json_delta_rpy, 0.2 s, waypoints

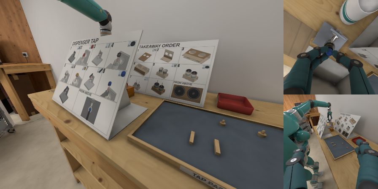R 335 -249 1169, 11 95 -29, 99 -13 -3, 126, tips 0 -75 146, 12 74 147, -12 74 147. L 433 657 1007, -2 0 -100, 73 -68 -2, 8, tips 0 11 145, 12 -14 146, -12 -12 147. Base. Head 48 22. Camera 170 69 1061, 62 69 -37, 74 -67 0

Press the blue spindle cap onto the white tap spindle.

{"right": {"position": {"x": -0.8, "y": 0.0, "z": 1.0}}, "left": {"position": {"x": 0.0, "y": 0.0, "z": -4.0}, "rotation": {"roll": -0.4, "pitch": -0.5, "yaw": 0.0}, "grip": 0.00, "thumb": {"thumb_x": 0.0, "thumb_y": -8.2, "thumb_z": -3.0}, "index": {"index_x": 0.0, "index_y": 6.8, "index_z": -1.8}, "middle": {"middle_x": 0.0, "middle_y": 7.9, "middle_z": -3.0}}, "base": {"forward": 0.1, "left": -0.1, "turn_left": 0.0}}
